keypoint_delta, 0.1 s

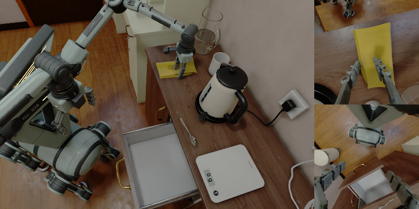R -213 598 317, 0 100 0, 47 0 88, 116. L 161 739 676, -1 100 9, -26 -9 96, 42. Camera 1563, 6 84 54, 100 -7 0

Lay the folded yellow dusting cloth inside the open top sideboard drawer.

R501500500499501500499501500 L501507502499501492496499505
